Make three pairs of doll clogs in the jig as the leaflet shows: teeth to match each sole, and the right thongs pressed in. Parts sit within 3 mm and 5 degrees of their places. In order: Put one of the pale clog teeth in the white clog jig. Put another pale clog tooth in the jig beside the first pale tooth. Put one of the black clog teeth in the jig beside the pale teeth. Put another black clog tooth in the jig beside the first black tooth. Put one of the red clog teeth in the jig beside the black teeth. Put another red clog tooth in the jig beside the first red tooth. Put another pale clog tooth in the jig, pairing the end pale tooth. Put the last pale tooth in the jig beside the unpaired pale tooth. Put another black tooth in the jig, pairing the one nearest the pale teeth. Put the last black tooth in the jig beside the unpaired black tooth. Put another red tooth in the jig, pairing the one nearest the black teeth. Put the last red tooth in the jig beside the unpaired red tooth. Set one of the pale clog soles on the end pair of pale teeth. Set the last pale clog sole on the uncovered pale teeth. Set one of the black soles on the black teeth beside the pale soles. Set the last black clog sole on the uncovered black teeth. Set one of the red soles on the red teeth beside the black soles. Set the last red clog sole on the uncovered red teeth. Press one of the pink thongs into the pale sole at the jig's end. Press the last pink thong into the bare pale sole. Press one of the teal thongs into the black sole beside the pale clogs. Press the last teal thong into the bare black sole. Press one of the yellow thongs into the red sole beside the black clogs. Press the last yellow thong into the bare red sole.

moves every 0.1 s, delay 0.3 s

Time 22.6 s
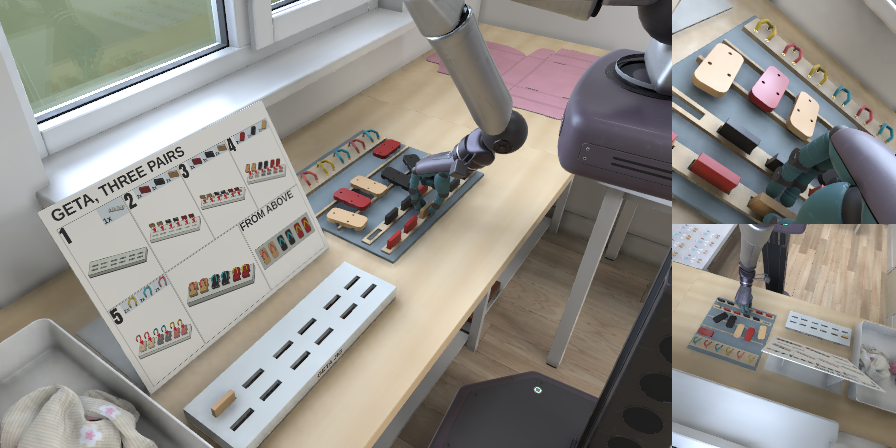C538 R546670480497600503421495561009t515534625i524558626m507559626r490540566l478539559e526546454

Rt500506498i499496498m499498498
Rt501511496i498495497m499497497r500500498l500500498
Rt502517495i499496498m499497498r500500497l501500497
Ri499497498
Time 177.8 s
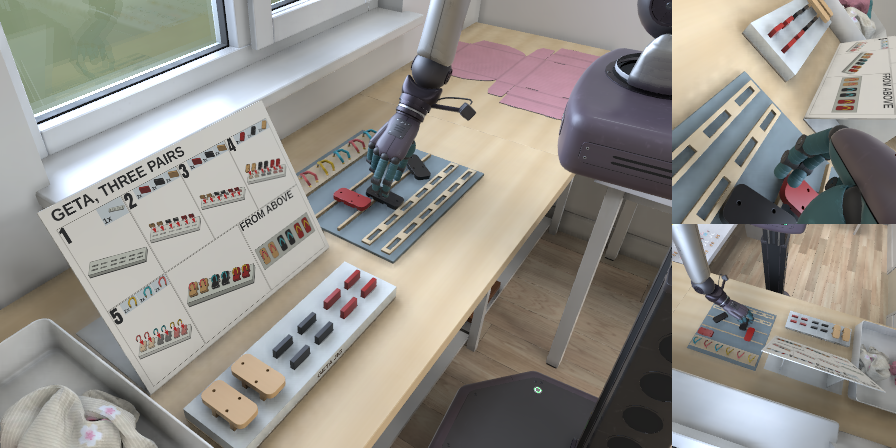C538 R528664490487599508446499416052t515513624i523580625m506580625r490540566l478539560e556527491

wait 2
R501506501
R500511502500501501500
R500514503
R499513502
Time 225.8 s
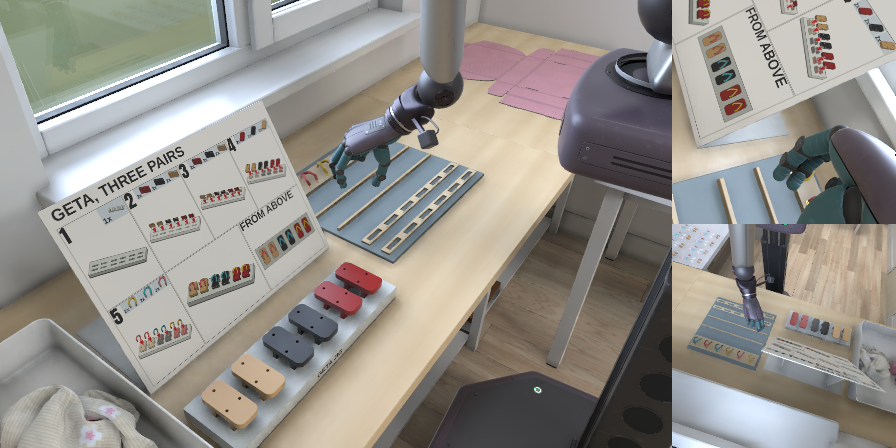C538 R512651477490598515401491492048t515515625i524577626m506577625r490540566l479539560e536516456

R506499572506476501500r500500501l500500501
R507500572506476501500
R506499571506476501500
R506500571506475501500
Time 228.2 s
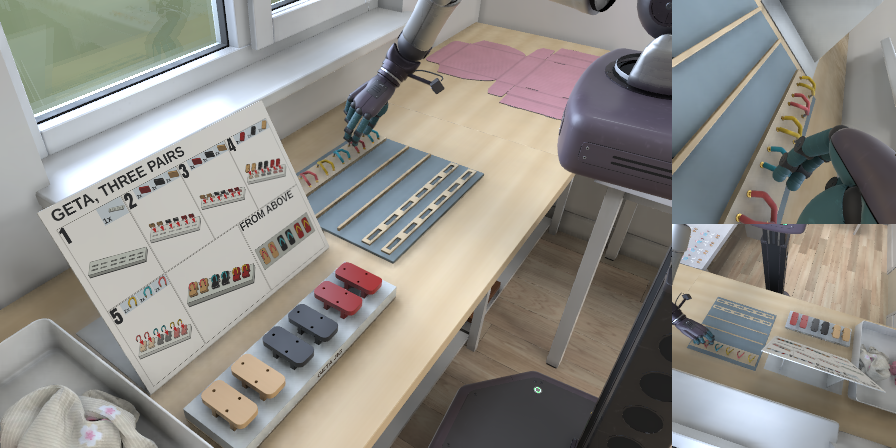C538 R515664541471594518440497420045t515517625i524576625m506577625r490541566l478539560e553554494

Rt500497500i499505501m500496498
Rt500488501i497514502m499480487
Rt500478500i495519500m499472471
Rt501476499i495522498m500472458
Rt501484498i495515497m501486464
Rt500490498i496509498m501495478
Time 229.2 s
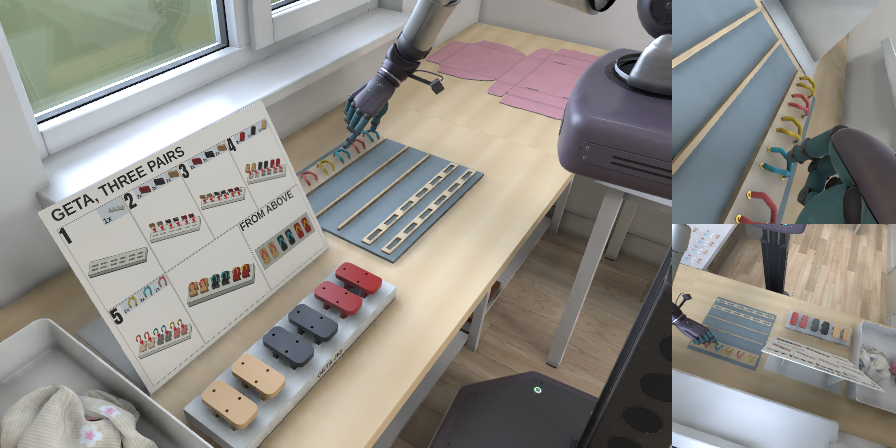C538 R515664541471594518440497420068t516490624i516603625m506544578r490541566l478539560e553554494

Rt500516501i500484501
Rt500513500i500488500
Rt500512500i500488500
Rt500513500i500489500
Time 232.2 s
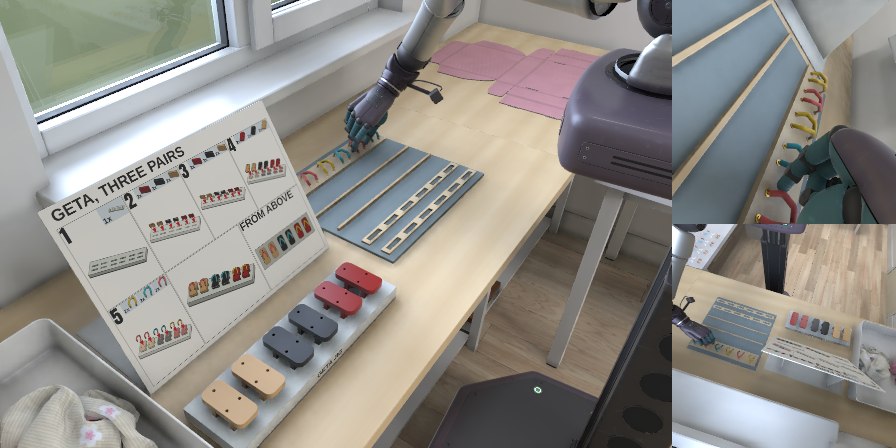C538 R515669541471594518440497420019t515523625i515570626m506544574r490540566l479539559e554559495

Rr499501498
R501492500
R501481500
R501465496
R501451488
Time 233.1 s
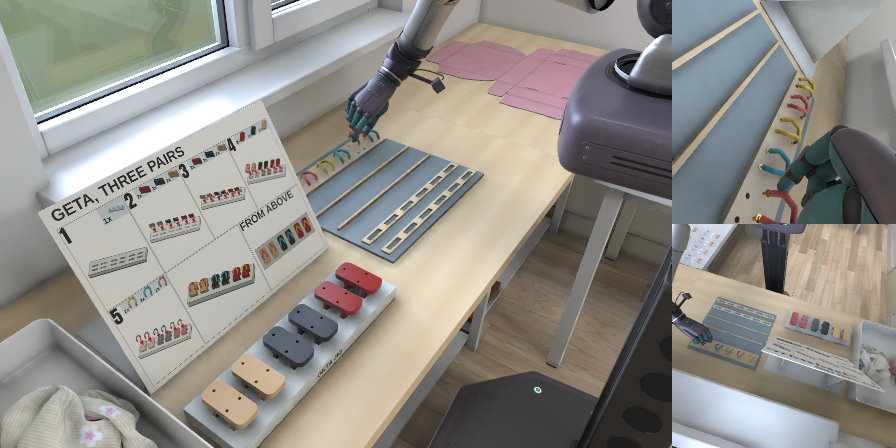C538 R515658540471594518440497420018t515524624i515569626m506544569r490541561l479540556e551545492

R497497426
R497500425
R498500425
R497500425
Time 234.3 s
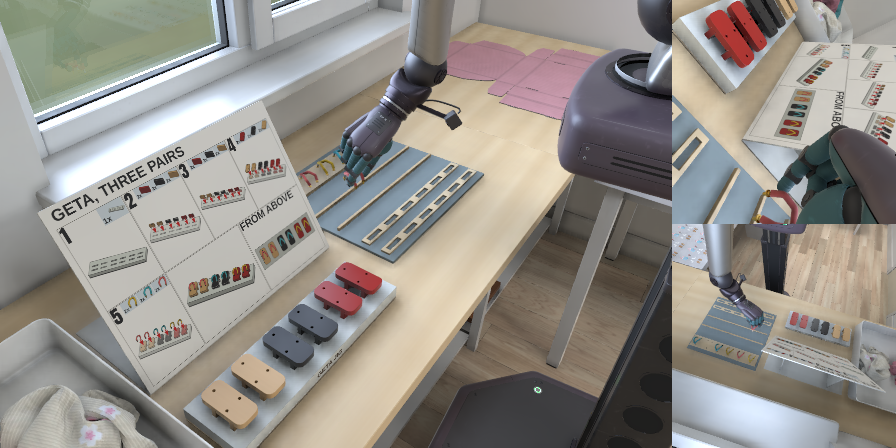C538 R511651474470594519440497420018t515524624i515569626m506544569r490541561l479540556e537519463

R473498432
R473498431e491496453
R472498431
R472499431
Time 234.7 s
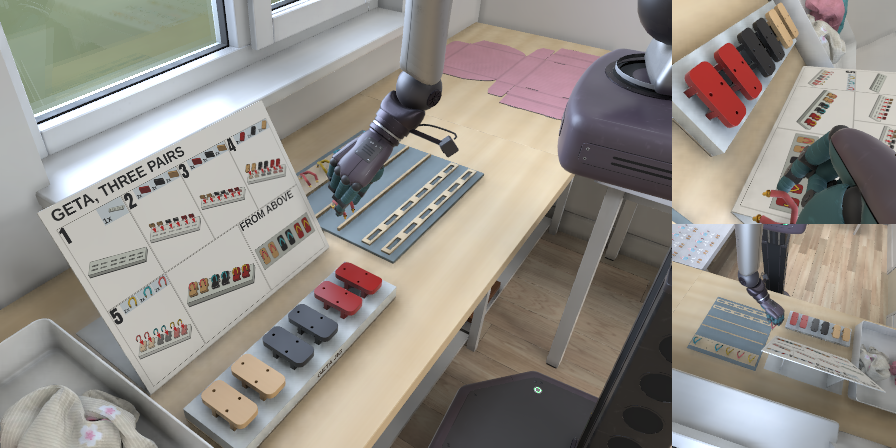C538 R503651448470594519441497420018t515524624i515569626m506544569r490541561l479540556e533515447

R472499432
R472500432
R473500432
R472500432
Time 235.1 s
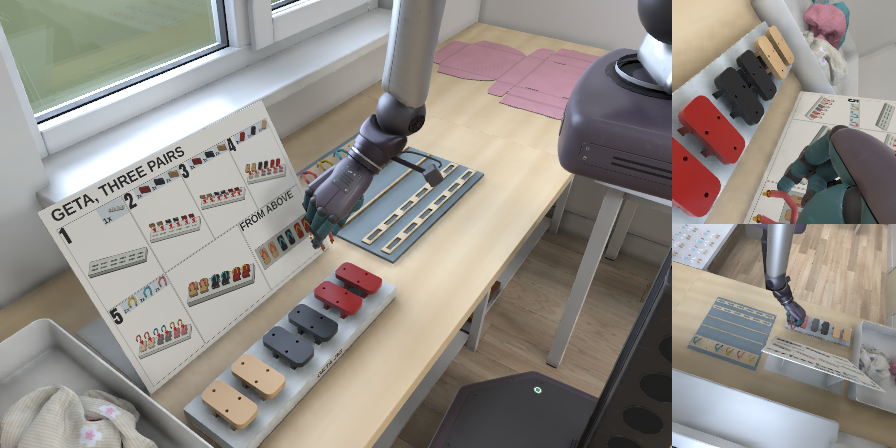C538 R494651426471594518441497419018t515524624i515569626m506544569r490541561l479540556e531515432

R472499431
R471498432
R471498432
R471499433
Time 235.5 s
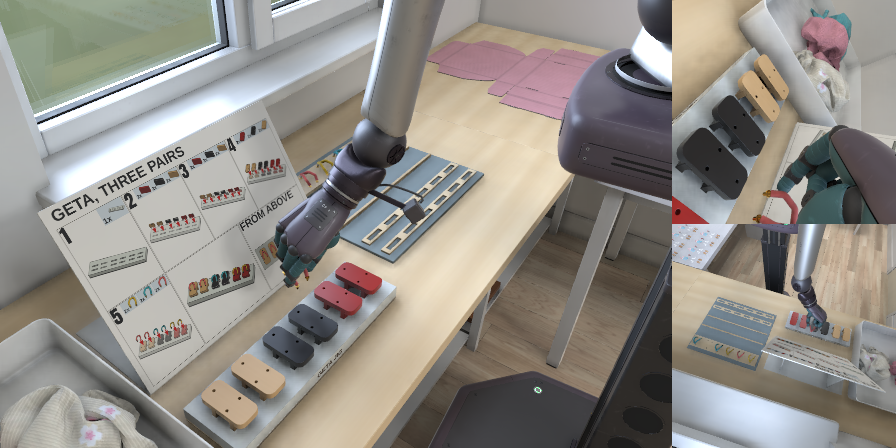C538 R486651406471594518441497419018t515524624i515569626m506544569r490541561l479540556e531516421

R472500433
R474500435
R478503444
R483508457500499501500
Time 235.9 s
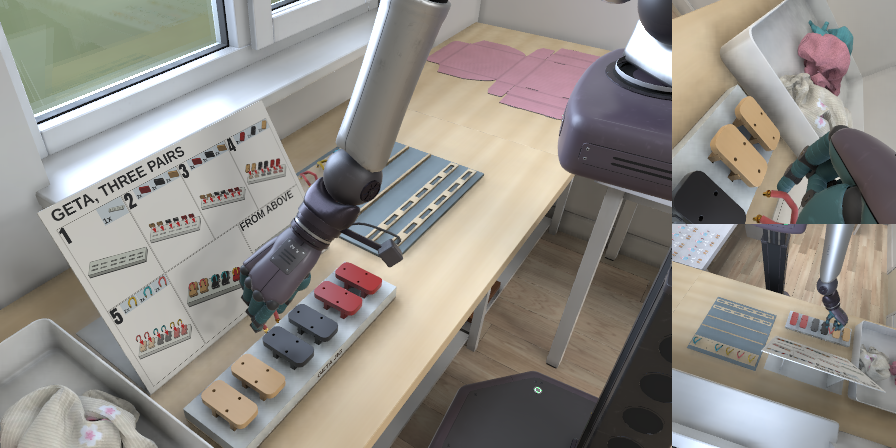C538 R474651381471594519441497419018t515524624i515569626m506544569r490541561l479540556e532520404

R489514472
R494519484
R498517493
hold
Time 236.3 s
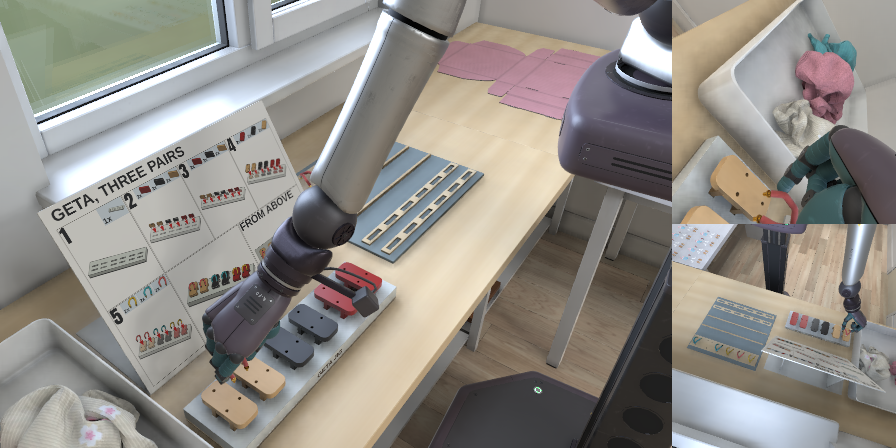C538 R467653363471594518441497419018t515524624i515569626m506544569r490541561l479540556e533527394

R501504499
hold
R501499500
hold
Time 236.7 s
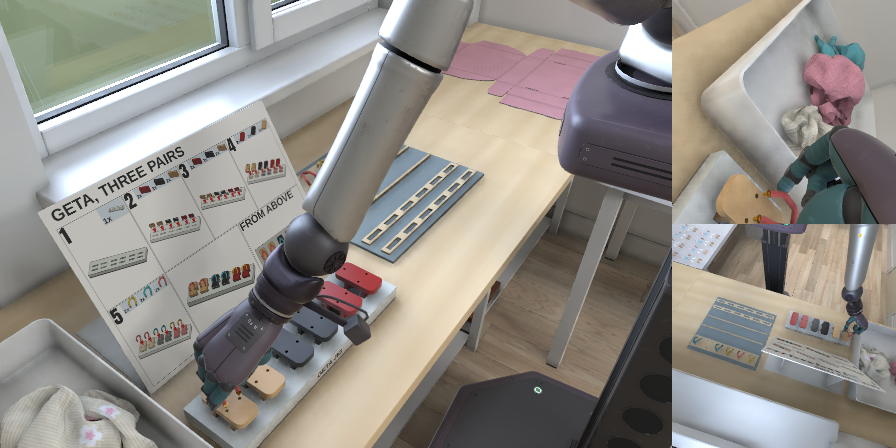C538 R466658360470594518441497419018t515524624i515569626m506544569r490541561l479540556e533531392

hold
hold
R501499501501500500500
R502498502
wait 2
Rt499505499i501494499l500500499
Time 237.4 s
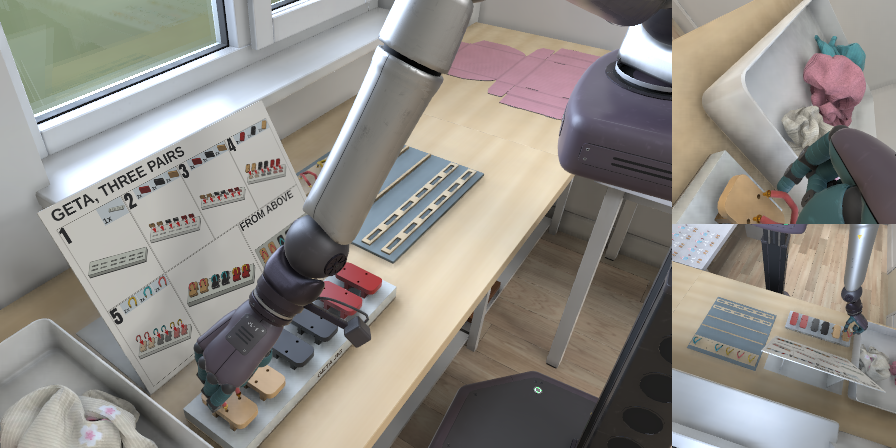C538 R466659360470594519441498419018t515524624i515569626m506544569r490541561l479540556e533531392

hold
hold
R502501500500500501500
R502503500500499502500
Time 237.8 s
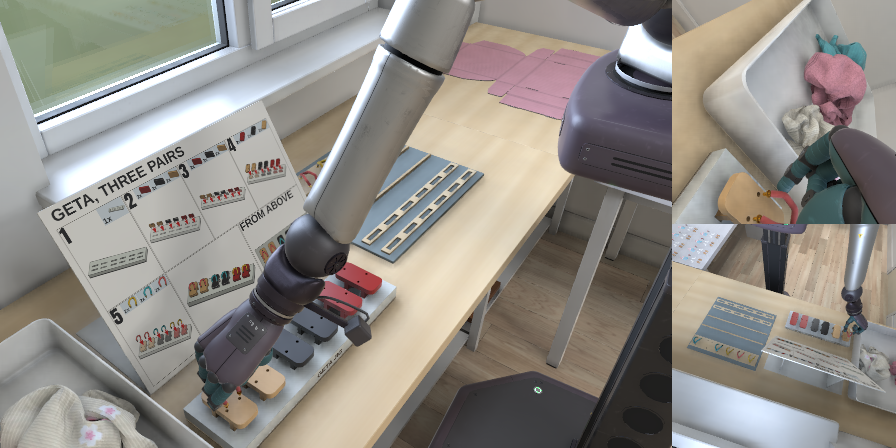C538 R466658361470593519441498419018t515524624i515569626m506544569r490541561l479540555e533531392

hold
R502502500
hold
hold
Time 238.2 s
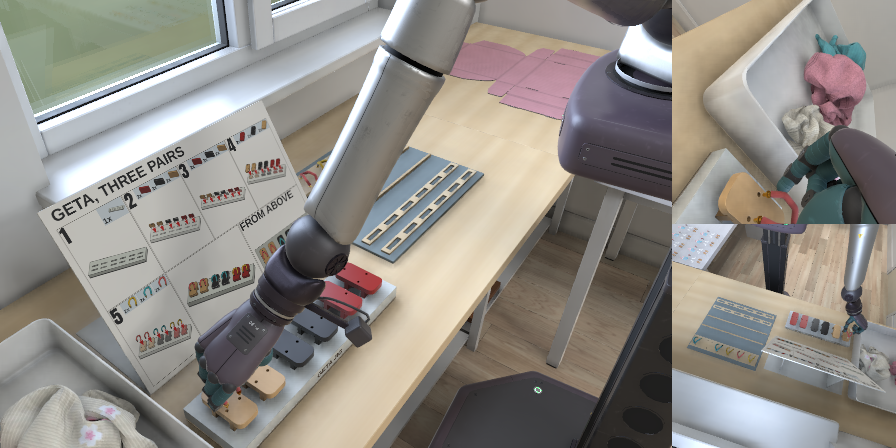C538 R466659361469593519442497419018t514524624i515569626m506544569r490541561l479540555e533532391

hold
R501500501499502501500
R502500501498503502500
R502501501498503502500t501505499
R502501500499502501500
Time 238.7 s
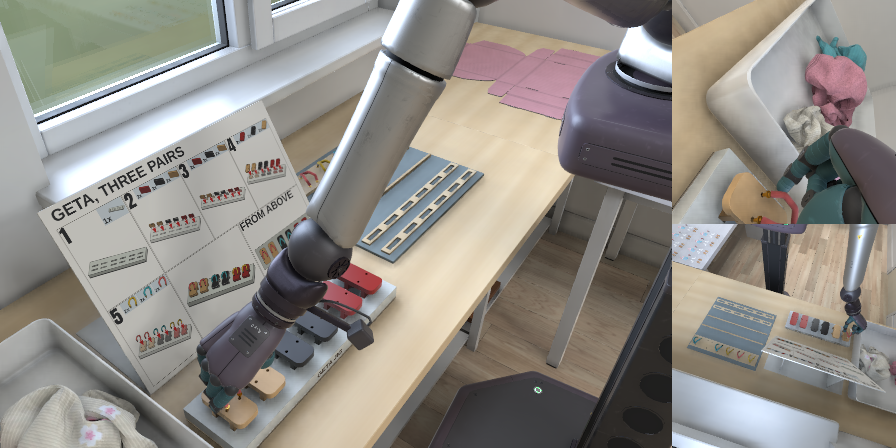C538 R466659361468593519442497418018t514524624i515569626m506544569r490541561l479540555e533532391

R501502500
R501502500
hold
hold
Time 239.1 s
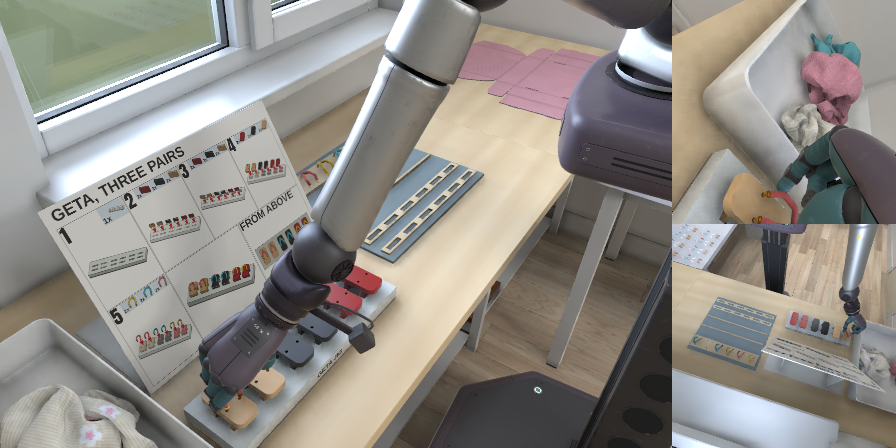C538 R466660361468593518440495420018t514524624i515569626m506544569r490541561l479540555e534533389

hold
R502501501499500500500
hold
R502501502499499500500t502505500i500495499
hold
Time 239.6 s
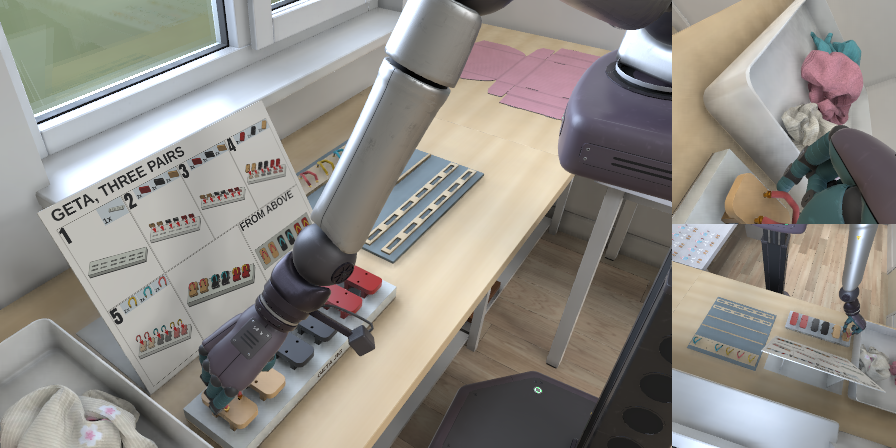C538 R466660360468593518440495420017t514524624i515569626m506544569r490541561l479540555e534533389

hold
hold
hold
R502498500
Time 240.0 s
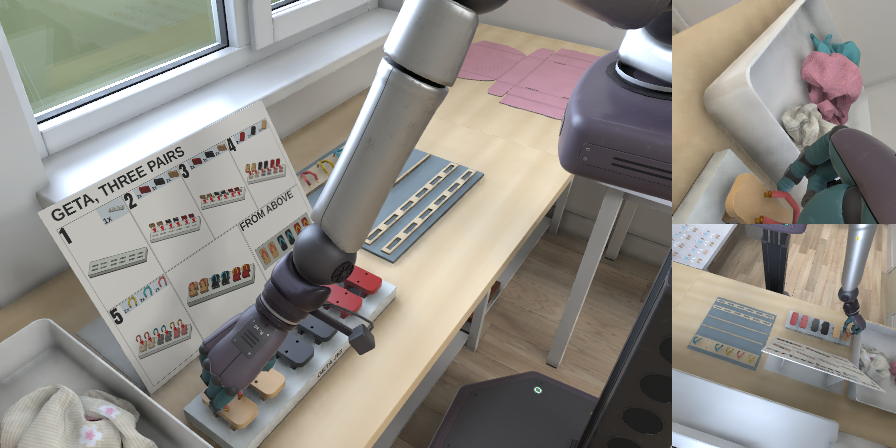C538 R466661361467593517440494420017t514524625i515569626m506544569r490541561l479540555e533534390

R502496500
R502496501499500499500
R502496501498499499500
R501498501
R501499501
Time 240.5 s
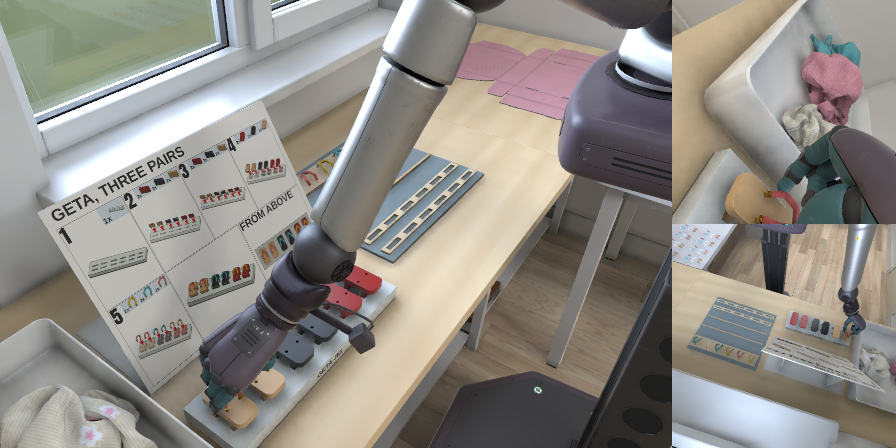C538 R466660361468593517440494420017t515524625i515569626m506544569r490541561l479540555e533533390

R501500500499500500500
hold
hold
hold
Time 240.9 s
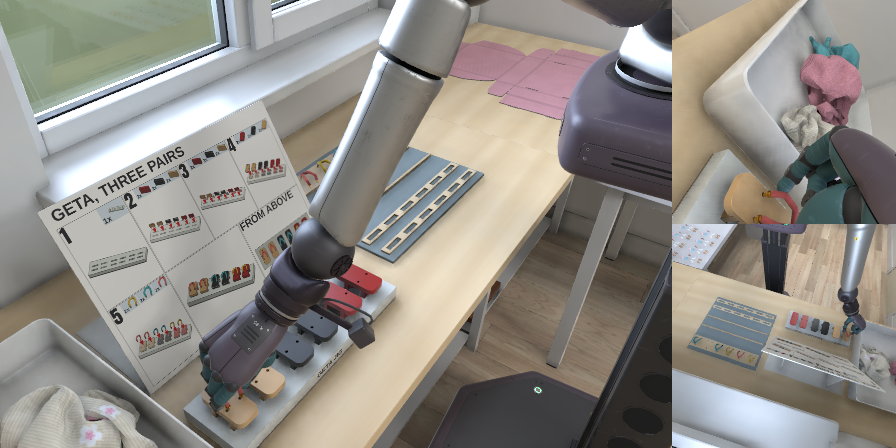C538 R466660361468594515441493420017t515524625i515569626m506544569r490541561l479540555e532533393

R502497500
R502496500
R501496500501498501500
R500498501501497501500
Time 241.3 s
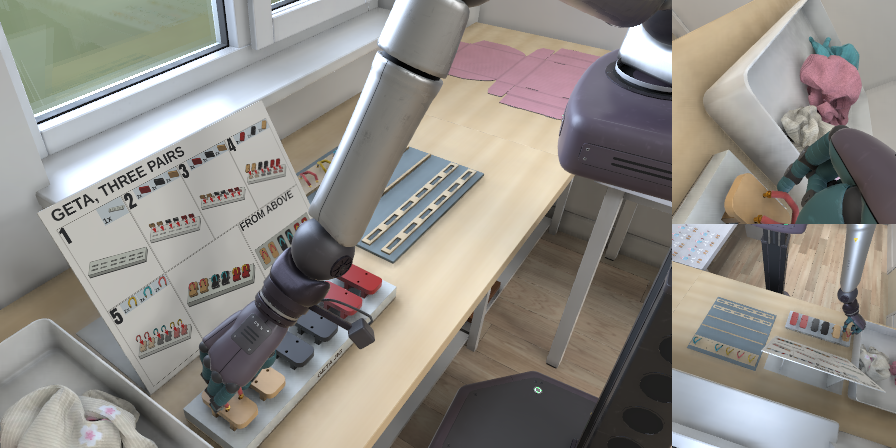C538 R466660361468594515441493420017t515524625i515569626m506544569r490541561l479540555e532533393

R500500501501497501500t499505499
R500501501501498501500
hold
hold
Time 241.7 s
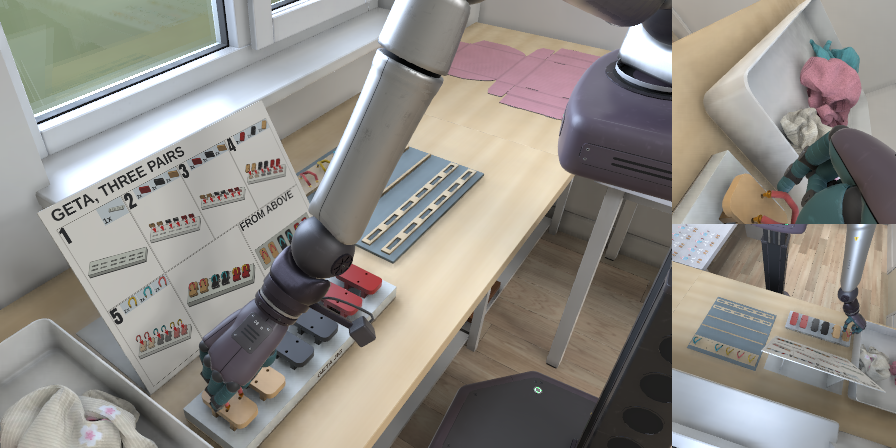C538 R466659361467593515443493418017t515524625i515569626m506544569r490541561l479540555e532532394

hold
R502499500500501501500
R502500500499502501500
R502501500
hold
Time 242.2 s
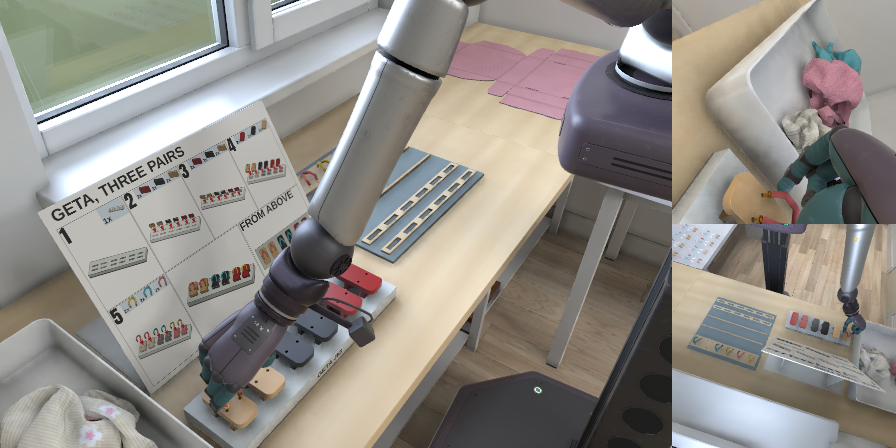C538 R466660361467593515443493418017t514524625i515569626m506544569r490541561l479540555e532533393

R501502500500501501500
hold
hold
hold
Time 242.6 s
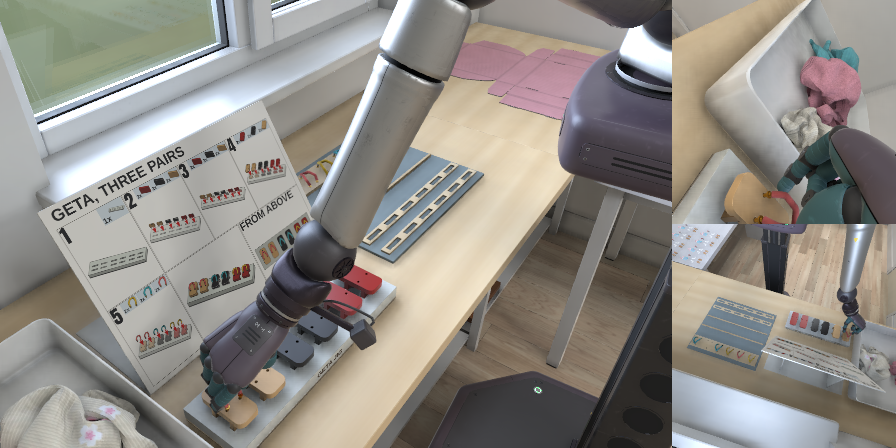C538 R466660361466593515442492419017t514524625i515569626m506544569r490541561l479540555e532533392

hold
R501497501
R502495501
R501495501499500498500
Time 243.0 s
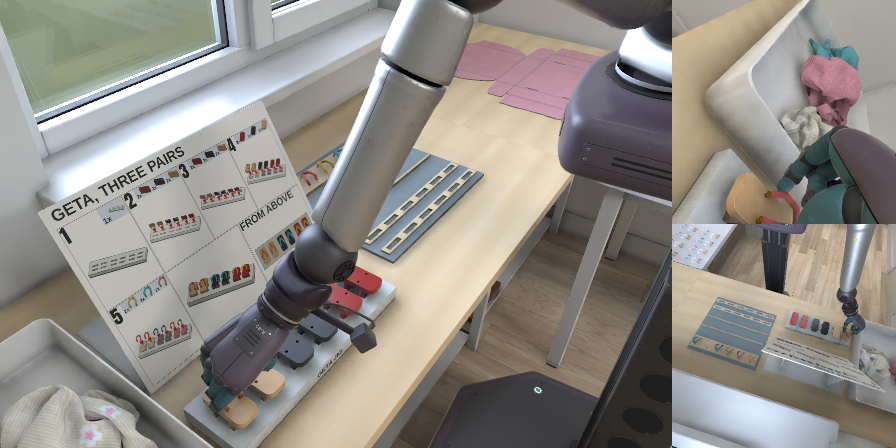C538 R466661361466593516442492419017t514524625i515569626m506544569r490541561l479540555e532534391

R501496501497500497500
hold
R501499500498500498500
hold
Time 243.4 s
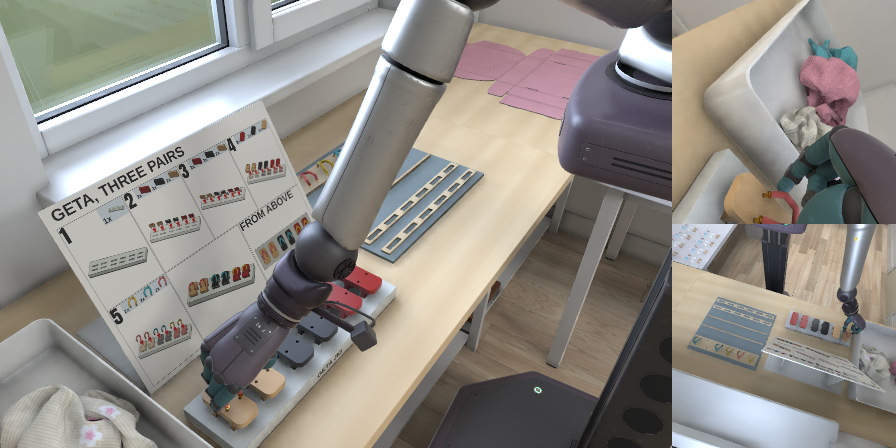C538 R466660361466593515442492419017t514524625i515569626m506544569r490541561l479540555e532533392

hold
hold
hold
R501500501501500502500
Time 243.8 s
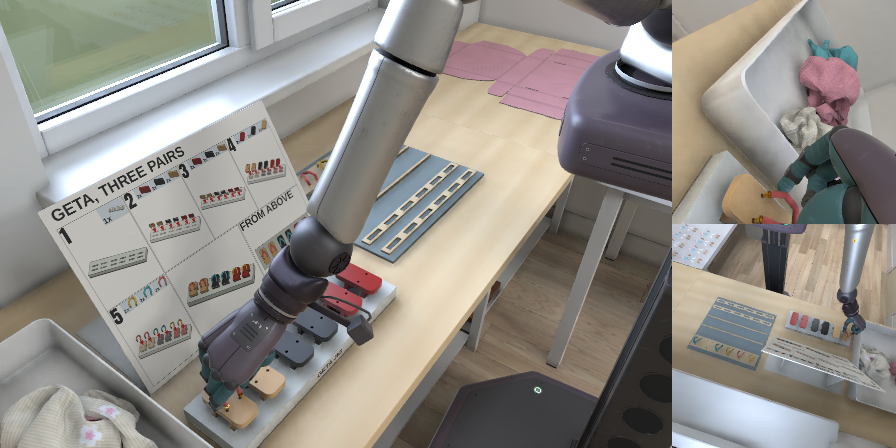C538 R466660361469594513441492419017t514524625i515569626m506544569r490541561l479540555e531533395

R501501501502500504500
hold
R502501500
R501501500
R502502500
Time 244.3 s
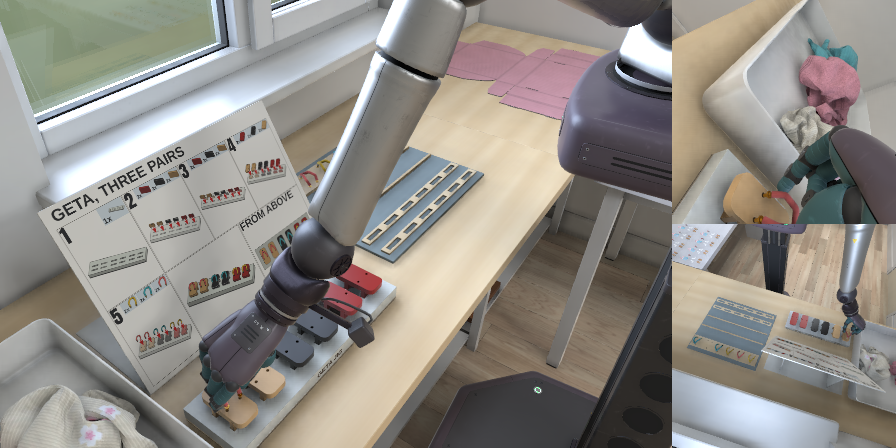C538 R466660361467593514442492419017t514524625i515569626m506544569r490541561l479540555e531533394

R501501500
hold
hold
R501499500500499500500t501506498i501493498m500500499
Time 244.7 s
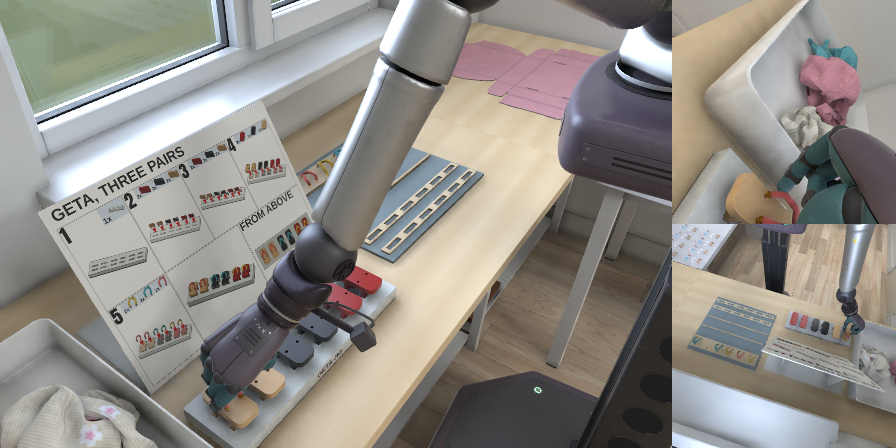C538 R466661361466593515442491419017t514524625i515569626m506544569r490541561l479540555e532534392

R500500500t501507498i501492498m500500498r500501498l500500499
R500502500t501509498i501491498m500500497l500501498
R501503500r500501498
Rr500500498
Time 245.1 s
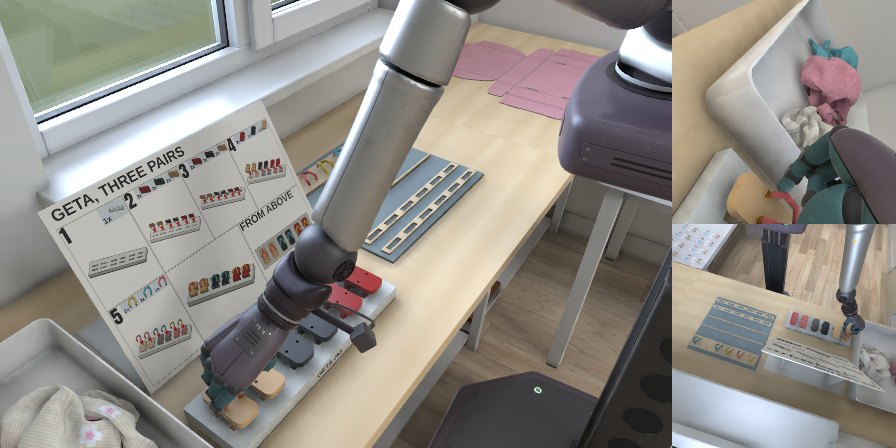C538 R466661361466593515442491419017t514524624i515568625m506544568r490541561l478540555e532534392

R502502500m500501499
Rr500500499l501500499
hold
R501500501500500499500
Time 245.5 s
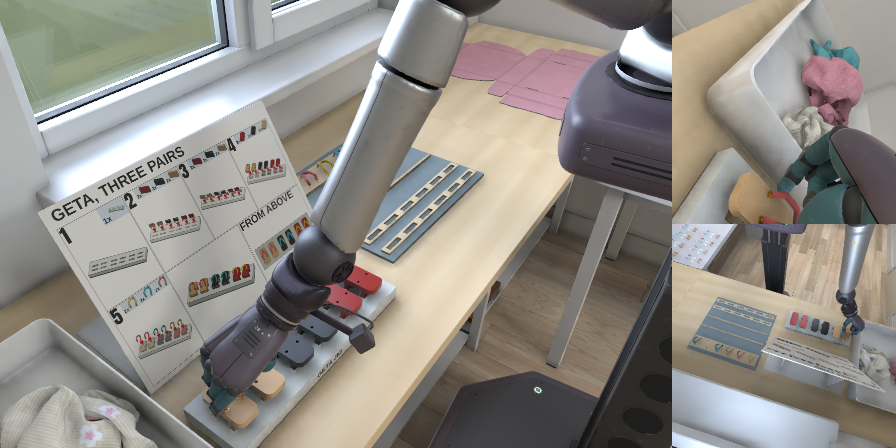C538 R466662361466593515442491419017t514524624i515568625m506544566r490542558l478541553e532535392

R501499501
R501497500
R501496500
hold
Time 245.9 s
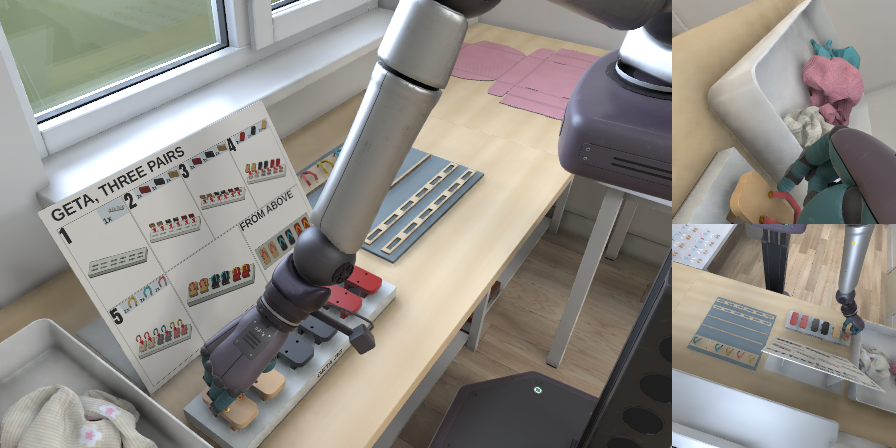C538 R466662361466593515442492419017t514524624i515568625m506545565r490542558l479541552e531535393

hold
hold
hold
R501500501500498502500e501503496
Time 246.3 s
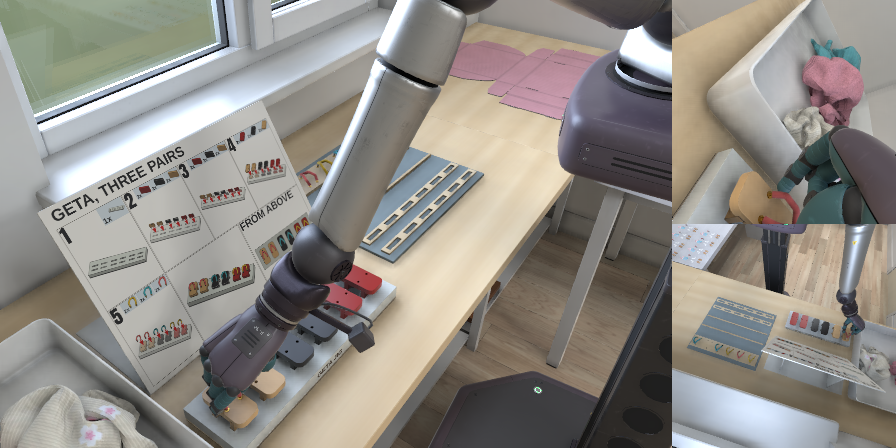C538 R466662361467593515442492419017t515524624i515568625m506545565r490542558l479541552e531535393

R501501501t500506499i501494499e500505497
R502501500500497502500t500502500i500498500
Rt500499500i500501500
R502499500t500497500i500503500
Rt500495500i500505500
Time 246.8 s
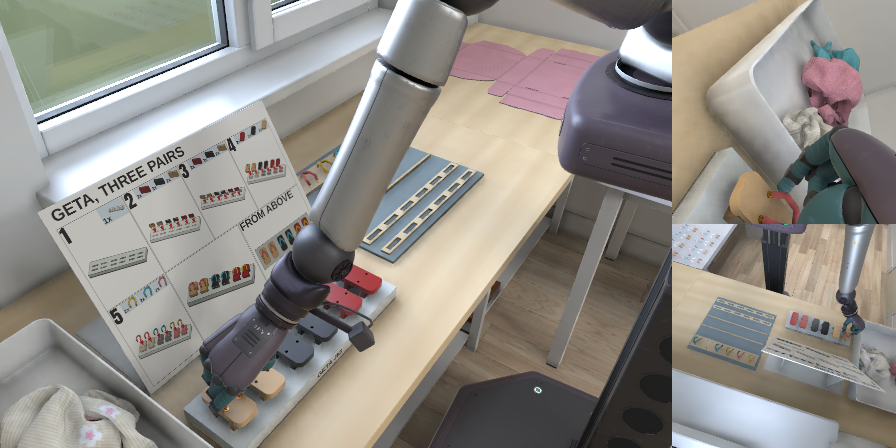C538 R466662361465593514444491418017t515524624i515569625m506545565r490542558l479541552e532535392

Rt500494500i500506500m500499504r500498503l500499503
Rt500496500i500504500m500499506r500497504l500499504
Rm500499507r500499506l500499503
Rt501500500m500500505
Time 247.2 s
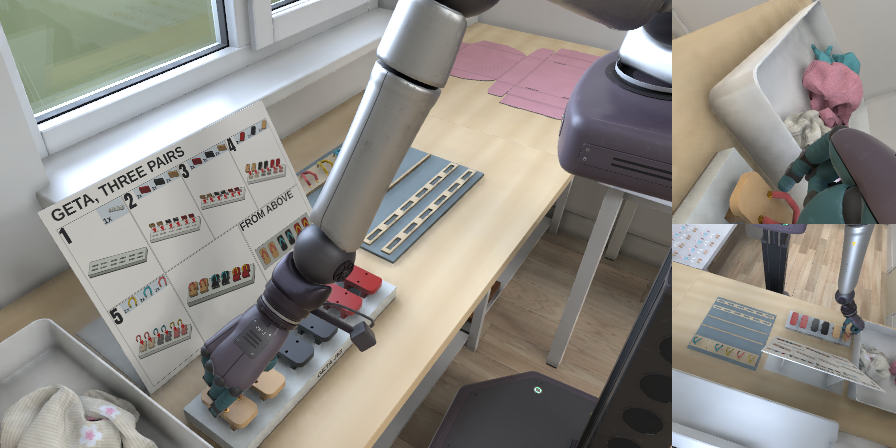C538 R466662361464592514445491417023t514521624i515573626m506545565r490542558l479541552e531535393

Rm500500503r500501503l500500502
R501497501m500500502r500500502
R502487502r500500502
R503476506500501500500t500499500i500501500l500500502
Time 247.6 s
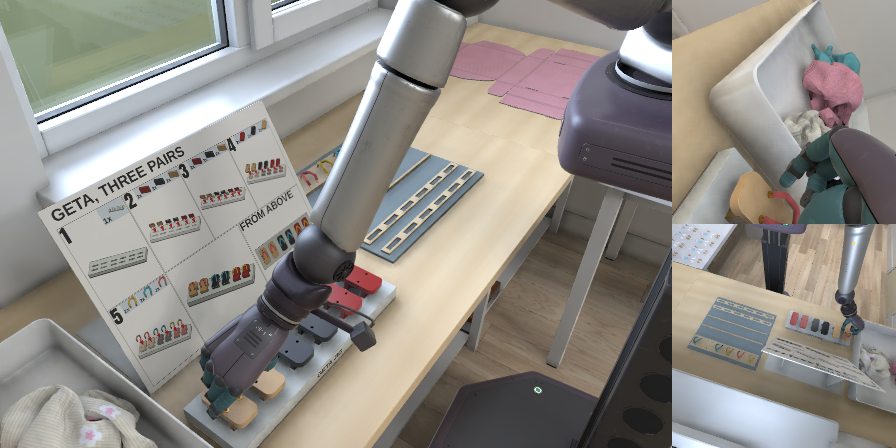C538 R466662361464592514445491417027t515518624i515576626m506544573r490540564l478540556e531535393

R510468520
R516468536501501499500
R523477552501501499500l501500501
R527488560l501499501
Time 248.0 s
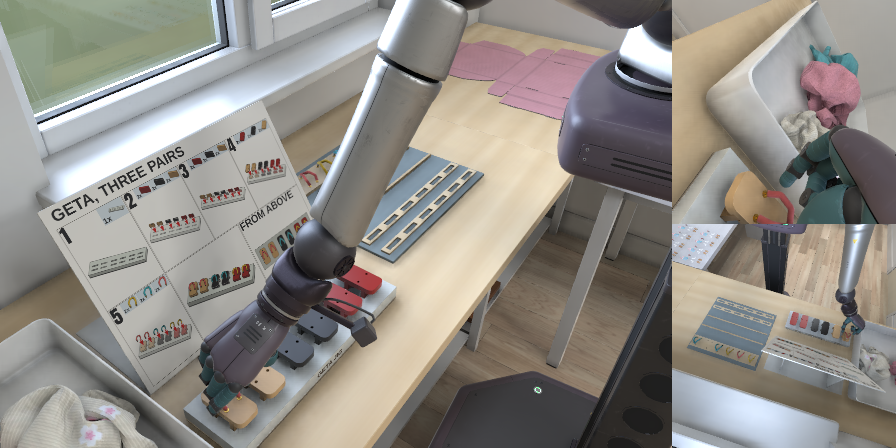C538 R466658362464592514444491417027t515518624i515576626m506543574r490540566l478540558e532530394

R529497564
R529500565500501499500
R529500565
R530499565
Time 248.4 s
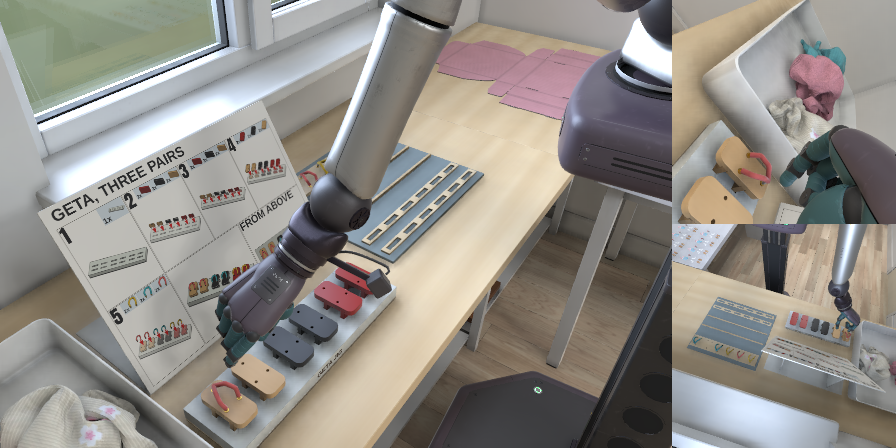C538 R472651375465593515444492418028t515517624i515577626m506544574r490540566l479540559e532521401

R530499566501500499500e497494537
R530500566e498495537
R530500566501501499500e499497538
R530500567e500499541
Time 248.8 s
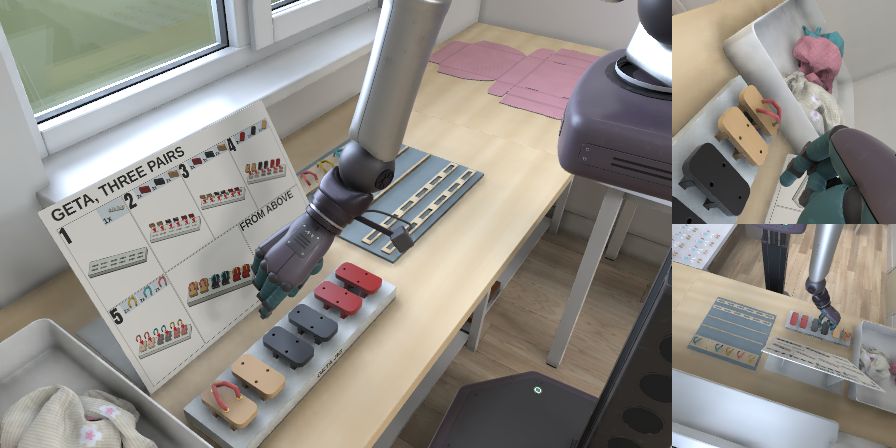C538 R482651399466593515443492418028t515517624i515577626m506544574r490540566l479539560e531517417

R530499567500501499500e501499542
R530499567
R530499565
R530500565500501499500
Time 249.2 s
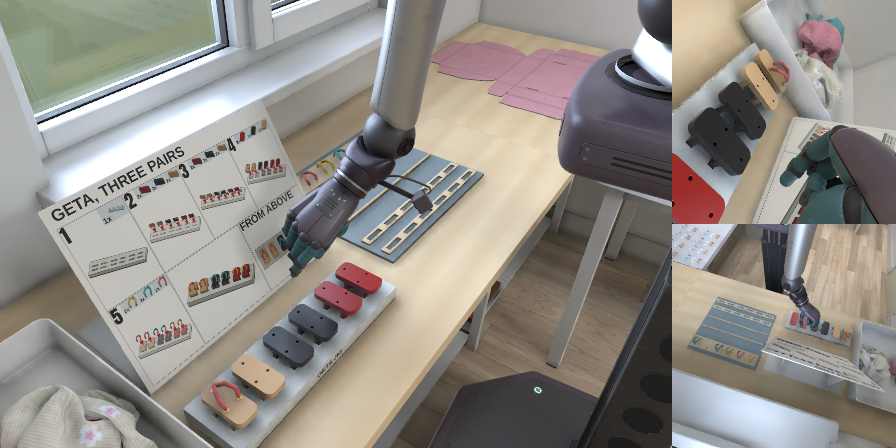C538 R492651421467593516442494419028t515517624i515577626m506544574r490540566l479539560e530516430

R529500566
R528500566
R521499567501500499500
R512499568
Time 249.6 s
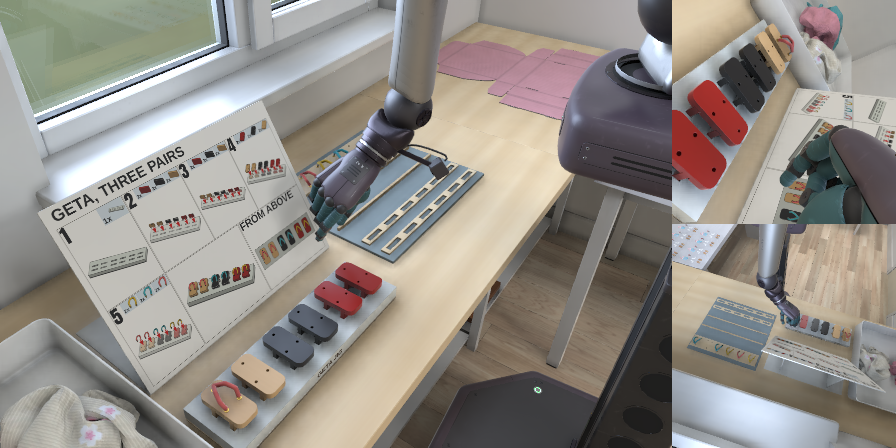C538 R500651440467593516442494419028t515517624i515577626m506544574r490540566l479539560e531517441

R498499569501501499500e506510528
R486499568
R475499566
R469499564
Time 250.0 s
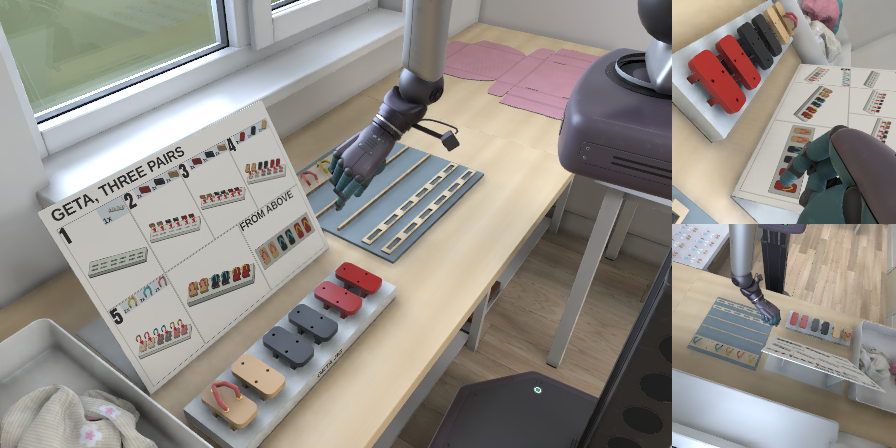C538 R507651462468593517441495419028t515517624i515577626m506544574r490540566l479539560e534518454

R466499563501501499500
R466500560
R471505551
R477512540
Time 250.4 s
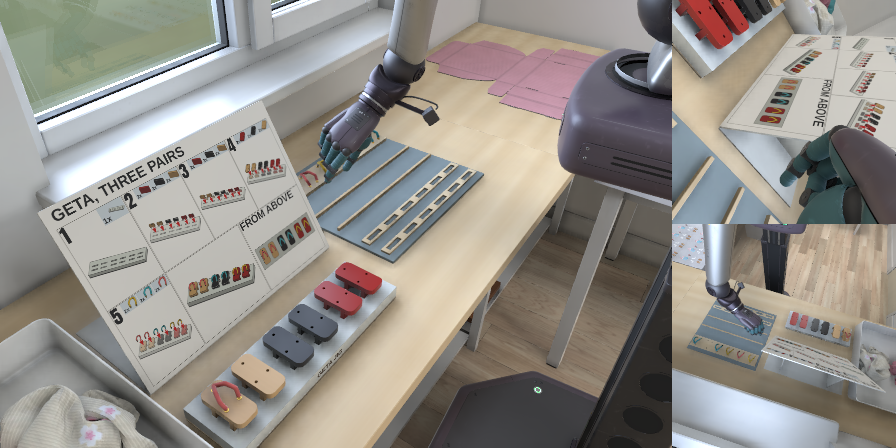C538 R499651486469594517441495420028t515517624i515577626m506544574r490540566l479539560e535525464

R486520527500501500500
R492525516
R496527508
R498525503
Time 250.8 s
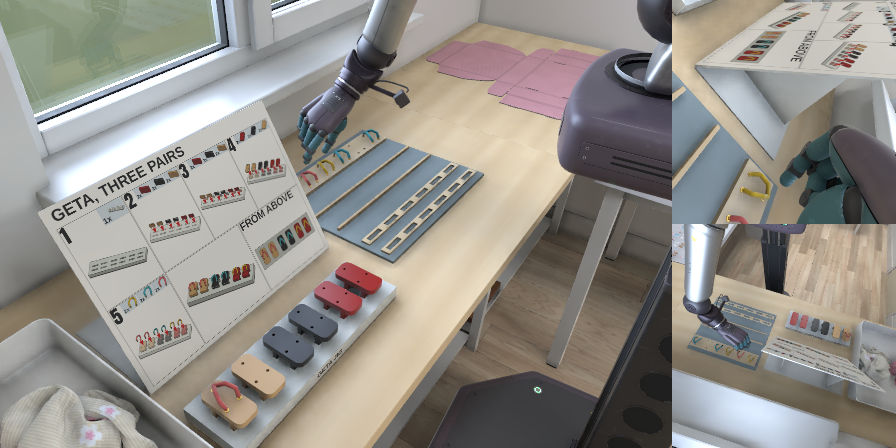C538 R490652501470594518440496420028t515517624i515577626m506544574r490540566l479539560e535532468

R500518501501500500500
hold
hold
hold
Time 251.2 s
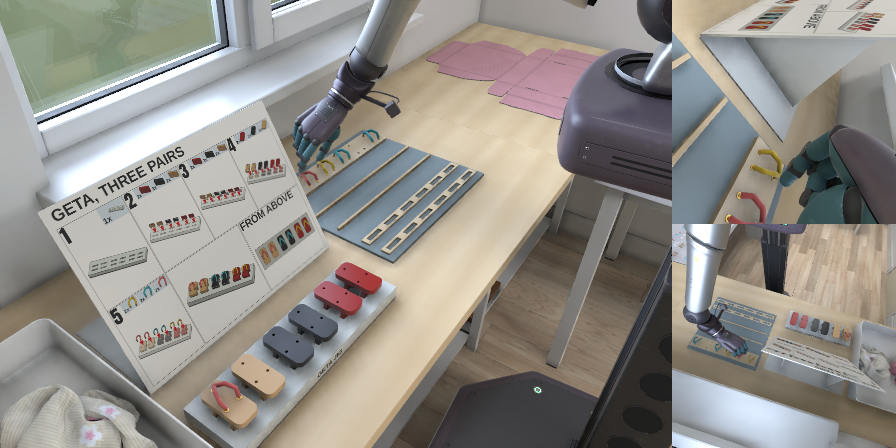C538 R487662506471594518440496420028t515517624i515577626m506544574r490540566l479539560e535543472

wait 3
R501500499
hold
hold
R502506499
R502512499
R502517499
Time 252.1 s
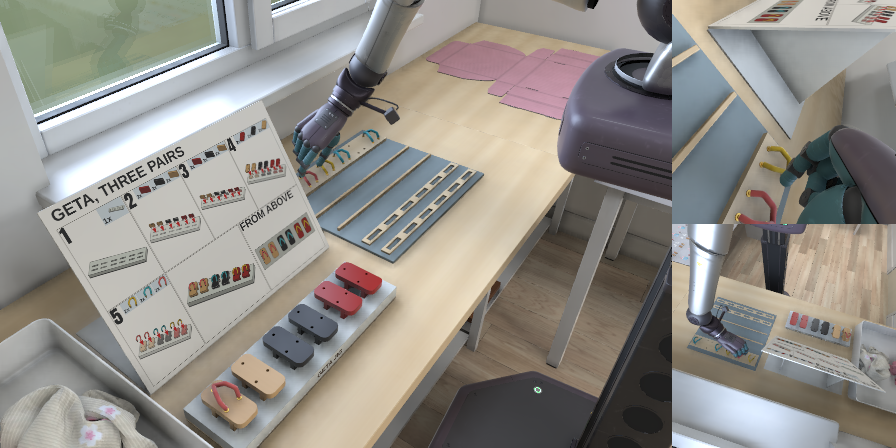C538 R487664506471594519440497420028t515517624i515577626m506544574r490540566l479539560e535544472

R501515500
R501510499
hold
hold
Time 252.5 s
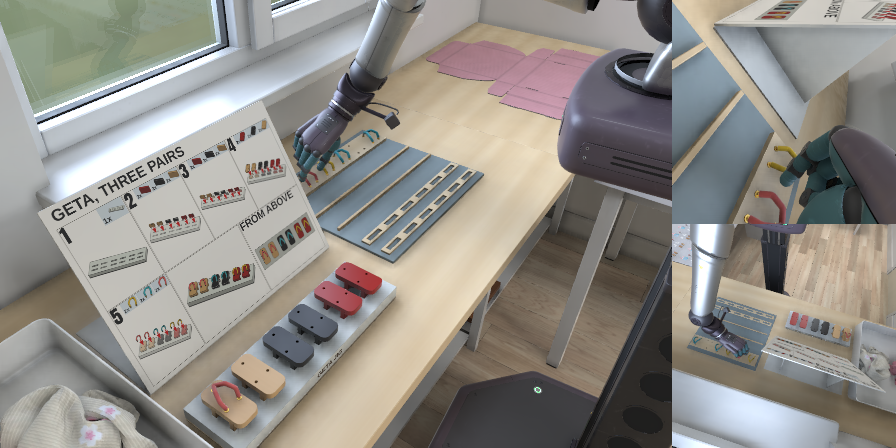C538 R487667505471594519440497420028t515517624i515577626m506544574r490540566l479539560e535548473

Rt500505500i500494500
R501500500
Rt500505500i500494500
Rt500504500i500494500
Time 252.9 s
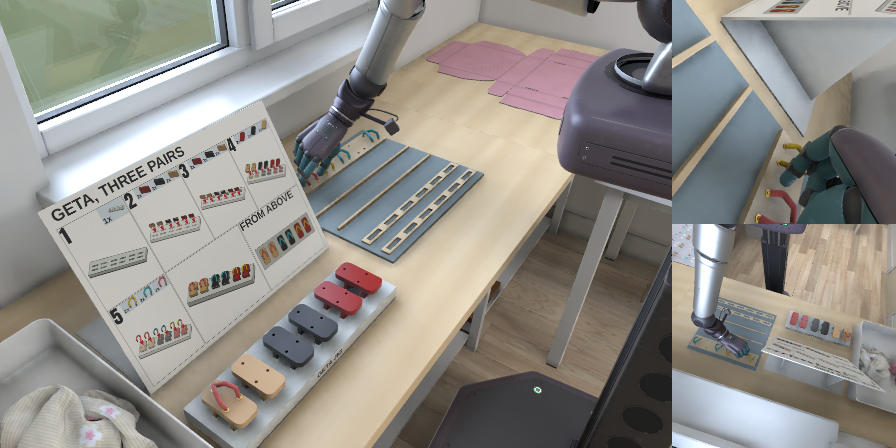C538 R487669505471594519440497420028t515517624i515576626m506544574r490540566l479539560e535549473

Rt500504500i500494500
Rt500504500i500494500
Rt500504499i501495499l500500499
Rm500500497r500500497l500500498
